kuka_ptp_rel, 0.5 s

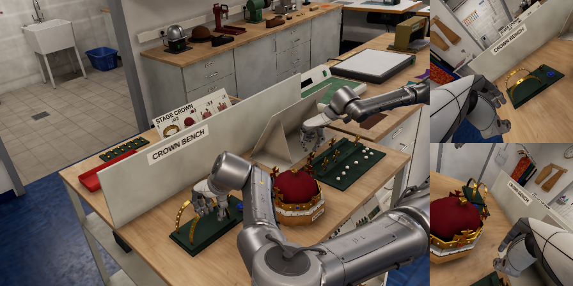R joints 60 61 -62 119 60 -52 34, 643 -136 1015, 4 8 -100, 74 67 9, 6, tips 16 35 134, 17 67 135, 7 47 80, -11 44 71. L joints 44 98 -44 129 67 -58 55, 569 425 1101, 0 0 -100, -100 0 0, 34, tips 14 -26 134, 25 -75 135, 7 -75 135, -11 -76 131. Torso joints 754. Base. Camera -81 898 1797, 68 -53 -50, -66 -74 -11

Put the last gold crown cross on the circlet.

R: PTP_REL {A1 -3.54, A2 -2.02, A3 1.03, A4 -1.32, A5 -14.27, A6 -10.35, A7 20.40}
R: GRIP(6.3)
L: GRIP(33.9)
